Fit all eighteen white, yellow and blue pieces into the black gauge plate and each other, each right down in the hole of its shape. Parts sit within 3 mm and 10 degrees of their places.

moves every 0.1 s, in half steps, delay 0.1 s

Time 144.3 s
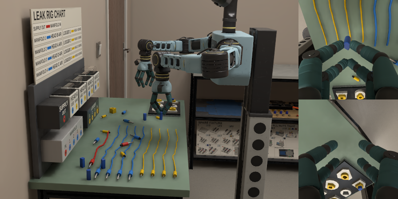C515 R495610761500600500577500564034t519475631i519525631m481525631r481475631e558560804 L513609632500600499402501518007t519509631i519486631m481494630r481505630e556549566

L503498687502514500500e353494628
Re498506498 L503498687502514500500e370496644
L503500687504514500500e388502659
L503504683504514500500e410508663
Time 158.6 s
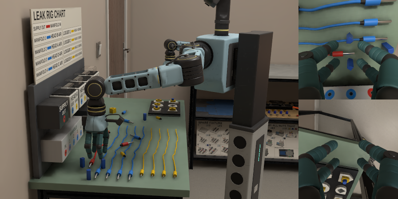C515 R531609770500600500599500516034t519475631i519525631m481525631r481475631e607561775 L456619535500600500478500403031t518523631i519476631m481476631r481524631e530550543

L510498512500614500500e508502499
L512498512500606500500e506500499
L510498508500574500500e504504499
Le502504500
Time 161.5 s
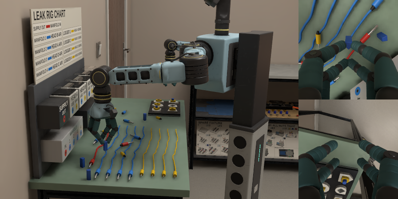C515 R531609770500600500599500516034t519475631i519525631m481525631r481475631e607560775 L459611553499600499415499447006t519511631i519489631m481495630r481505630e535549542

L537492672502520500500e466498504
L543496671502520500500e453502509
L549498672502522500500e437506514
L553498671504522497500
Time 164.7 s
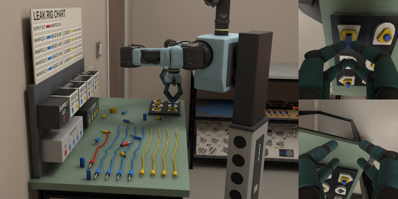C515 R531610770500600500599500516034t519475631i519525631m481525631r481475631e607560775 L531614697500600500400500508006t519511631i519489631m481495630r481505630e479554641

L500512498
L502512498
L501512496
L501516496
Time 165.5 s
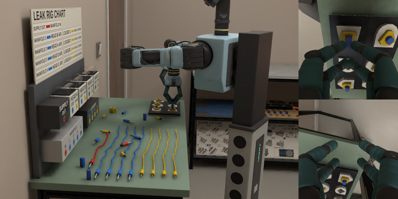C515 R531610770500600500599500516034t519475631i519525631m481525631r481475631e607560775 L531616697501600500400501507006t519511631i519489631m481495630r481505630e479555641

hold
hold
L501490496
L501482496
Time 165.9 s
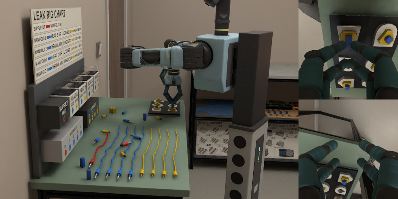C515 R531610770500600500599500516034t519475631i519525631m481525631r481475631e607560775 L531616697501600500400501507006t519511631i519489631m481495630r481505630e479555641

L501482496
hold
hold
hold
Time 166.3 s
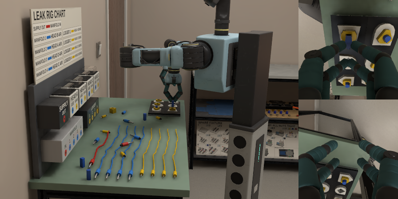C515 R531610770500600500599500516034t519475631i519525631m481525631r481475631e607560775 L531614697501600500400501507006t519511631i519489631m481495630r481505630e479554641

hold
hold
hold
L499500496
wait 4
L499504496500498500500
L499510496500496500500
L499512496
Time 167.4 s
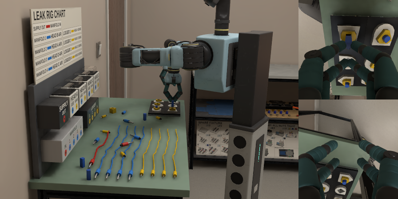C515 R531610770500600500599500516034t519475631i519525631m481525631r481475631e607560775 L531614697501600500400501506006t519511631i519489631m481495630r481505630e479554640

L502512498
L502512498
L501512496
L501512496
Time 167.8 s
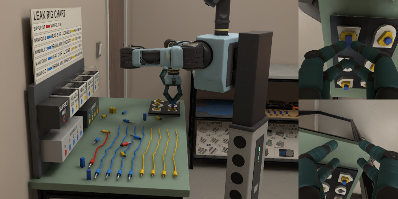C515 R531610770500600500599500516034t519475631i519525631m481525631r481475631e607560775 L530616697501600500400501505006t519511631i519489631m481495630r481505630e479555640

L499512496
L500512498
L500512498
L502512498
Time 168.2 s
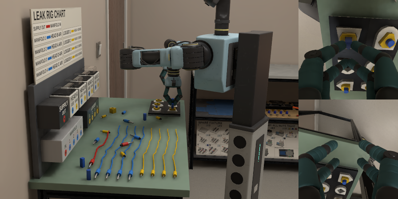C515 R531610770500600500599500516034t519475631i519525631m481525631r481475631e607560775 L530618697501600500400501505006t519511631i519489631m481495630r481505630e479556640

L502512498
L502512498
L501510496
hold
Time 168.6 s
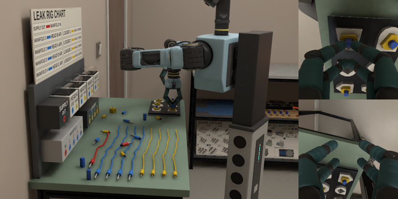C515 R531610770500600500599500516034t519475631i519525631m481525631r481475631e607560775 L531620697501600500400501505006t519511631i519489631m481495630r481505630e479557640

hold
L500500498
hold
hold
L502502498t500490496i500516493m500514493r500486493
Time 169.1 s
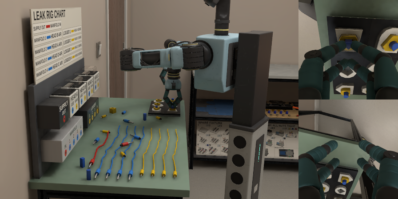C515 R531610770500600500599500516034t519475631i519525631m481525631r481475631e607560775 L531621697501600500400501505006t519511631i519489631m481495630r481506630e479557640

Lt500496499i500506498m500505498r500495498
Lt500501500i500499500m500499500r500501500
L497496496t500503500i500497500m500497500r500503500
L480482490t500505500i500495500m500495500r500505500
L455466480t500513499i500487499m500486500r500514500
L415464457500498500500t500509500i500489500m500486501r500514501
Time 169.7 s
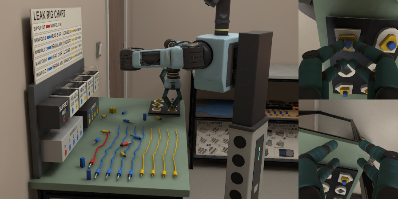C515 R531610770500600500599500516034t519475631i519525631m481525631r481475631e607560775 L529620696501600500400501505015t519516631i519485631m481490630r481510630e479557640

L380472435500496500500t500505500i500492499
L360484415500494500500i500498500
L355490399m500497500
L360496384498494500500i500501500
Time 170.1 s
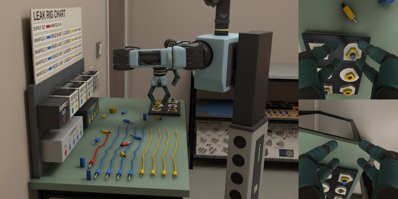C515 R531610770500600500599500516034t519475631i519525631m481525631r481475631e607560775 L509615686501600500400501503032t519523631i519476631m481478631r481522631e473554622

L370498372r500501500
L384500361498494502500e533484331
L394500351498494502500
L409500342498494502500
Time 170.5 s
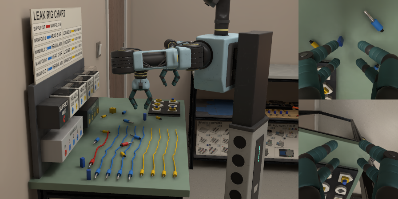C515 R531610770500600500599500516034t519475631i519525631m481525631r481475631e608560775 L488615664501600500400501500031t519523631i519476631m481477631r481523631e475552593

L420498336498494500500
L433500330498494500500
L442500326498494500500
L450500322498494502500
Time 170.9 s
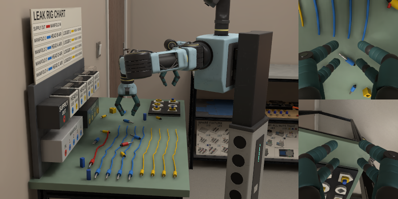C515 R531610770500600500599500516034t519475631i519525631m481525631r481475631e607561775 L475615637501600501400501496031t519523631i519476631m481477631r481523631e489550566

L458500321
Re500500500 L464500320496494501500e629494427
L468500319496494501500e622496444
L472500318498494500500e611498461
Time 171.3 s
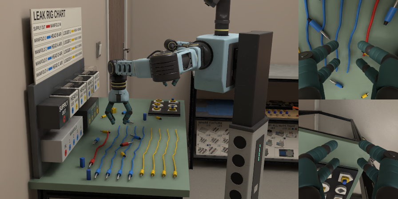C515 R531609770500600500599500516034t519475631i519525631m481525631r481475631e607561775 L468615608501600501400501493031t519523631i519476631m481477631r481523631e511549549

L474500318498494500500e596496472
L474500318e580498481
L474500318498494500500e559500489
L473500316e540500494
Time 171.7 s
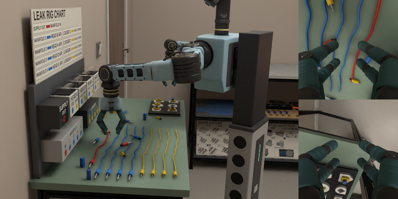C515 R531609770500600500599500516034t519475631i519525631m481525631r481475631e607560775 L463615578501600501400501490031t519523631i519476631m481477631r481523631e529548543

L471500316496494501500e520500496
L468500319496494503500e500502500
L466502319496494503500e478504504
L463506326496494503500e456504506
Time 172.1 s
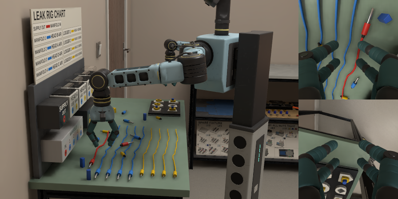C515 R531610770500600500599500516034t519475631i519525631m481525631r481475631e607560775 L458615548501600501401501487031t519523631i519476631m481477631r481523631e533549542

L463510338e441508511
L467516370496496501500e440510515
L476520405
L485514444
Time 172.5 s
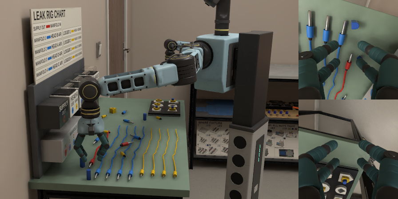C515 R531609770500600500599500516034t519475631i519525631m481525631r481475631e607560775 L452618522501600502401501485031t519523631i519476631m481477631r481523631e525550544

hold
hold
hold
hold
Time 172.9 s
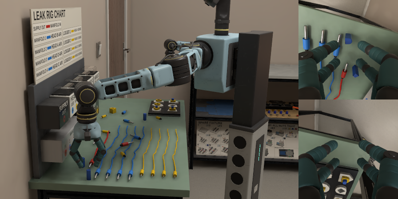C515 R531610770500600500599500516034t519475631i519525631m481525631r481475631e607560775 L450619517501600500401501484031t519523631i519476631m481477631r481523631e520551545

hold
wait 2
L504498501
L505498503
hold
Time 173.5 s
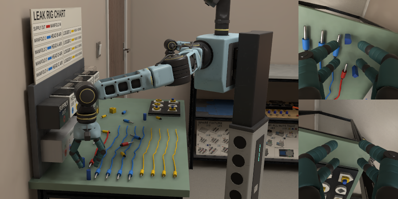C515 R531609770500600500599500516034t519475631i519525631m481525631r481475631e607560775 L450619517501600500401501484031t519523631i519476631m481477631r481523631e520551545

L502498502
hold
hold
R508480511500498500500 L502508500500498502500t500496500i500504500m500505500r500494500
R516458521500494500500 L502518500
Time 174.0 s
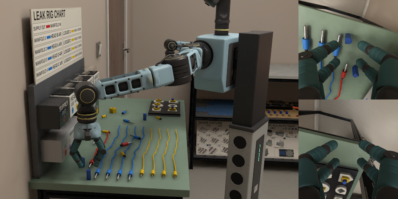C515 R531609770500600500599500516034t519475631i519525631m481525631r481475631e607560775 L450619518501600500401501484031t519523631i519476631m481477631r481523631e520551545

R520430531500490500500 L502522500t500495500i500504500m500505500r500494500
R522414532500486500500 L502520502t500496500i500504500m500505500r500494500
R520420531500486500500 L502514502t500496500i500504500m500505500r500494500
R517438527 Lt500495500i500504500m500505500r500494500
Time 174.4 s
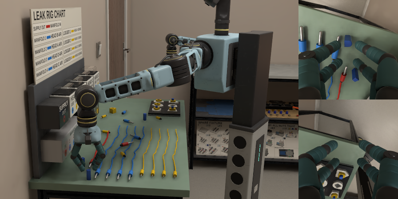C515 R533600774500600500598500521034t519475631i519525631m481525631r481475631e609557775 L450623518500600500401500483021t519518631i519481631m481482631r481516631e520551545

R514464520 Lt500496500i500504500m500505500r500494500
L502498500t500495500i500504500m500505500r500494500
Lt500495500i500504500m500505500r500494500
Lt500501500i500499500m500505500r500495500
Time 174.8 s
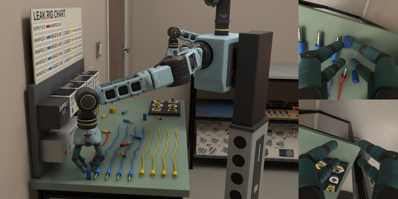C515 R535592777500600500597500525034t519475631i519525631m481525631r481475631e610555776 L450624518500600500401500483012t519513631i519485631m481488631r481509631e520551545

Lt500501500m500505500
L502494502t500498499i500502499m500502499r500498499
L506468511t500492497i500511496m500509495r500491495
L511442526t500487495i500518493m500516491r500483491
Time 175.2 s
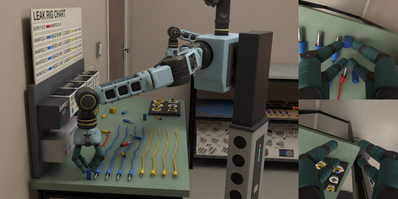C515 R535592777500600500597500525034t519475631i519525631m481525631r481475631e610555776 L450624518500600500401500483012t519513631i519484631m481492632r481506632e520551545

L523426567500502500500t500486494i500522490m500520489r500480488e554488486
L537426609500504500500
L545444642
L553464661502506500500e559490491
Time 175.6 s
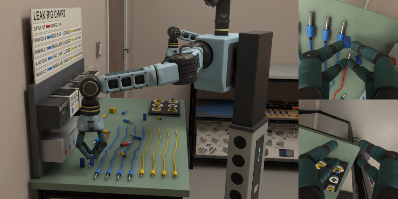C515 R535592777500600500597500525034t519475631i519525631m481525631r481475631e610555776 L453614527499600500401499484008t519510630i519486631m481493630r481504630e527549543

L554482669e546492495
L555492673504506497500e528498497
L556498675504506497500e510502498
L556498675504506497500e494500501
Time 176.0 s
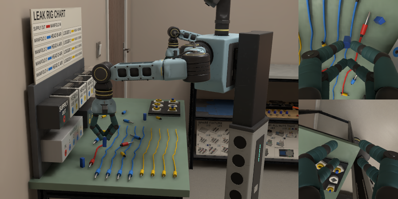C515 R535592777500600500597500525034t519475631i519525631m481525631r481475631e610555776 L460609554499600499401499487008t519510630i519486631m481493630r481504630e536547542

L556500675504506499500e476500503
L558500674504506497500e456502504
L558498674504506497500e431506511
L557498672502506498500e410506517
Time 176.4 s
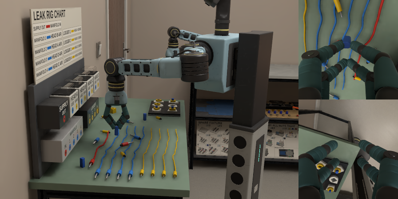C515 R535592777500600500597500525034t519475631i519525631m481525631r481475631e610555776 L469609583499600499400499490008t519510630i519486631m481493630r481504630e534547542

L555500673502506500500e388506529
L555500673504506499500
L557500672504506499500
L557498672504506499500
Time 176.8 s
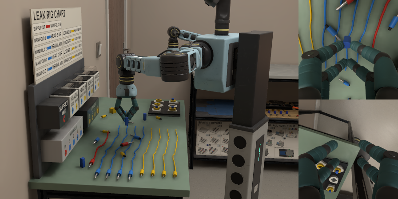C515 R535592777500600500597500525034t519475631i519525631m481525631r481475631e610555776 L477609612499600499400499494008t519510630i519486631m481493630r481504630e516548547

L558498674502508500500
L558498674
L558500674502506498500e366508674
L558500674504506497500e393502687
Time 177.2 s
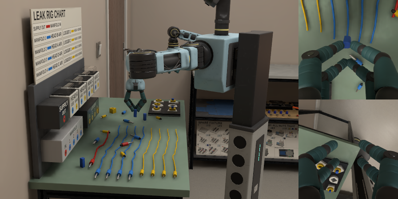C515 R535592778500600501597500525034t519475631i519525631m481525631r481475631e610555776 L485609640499600499400499497008t519510630i519486631m481493630r481504630e490550565

L557498672504506499500e420504692
L557498672504506499500e447506695
L559498672502506500500e470506695
L559498672502506500500e493502691
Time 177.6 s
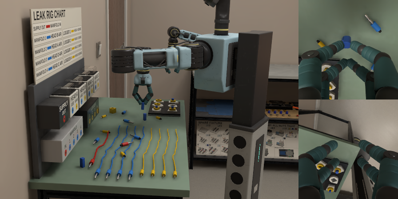C515 R535592778500600500597500525034t519475631i519525631m481525631r481475631e610554776 L493609669500600499400500501008t519510630i519486631m481493630r481504630e474550596

L557500672502506502500
L557498672504506501500
L557500672504506501500
L557500670504506499500
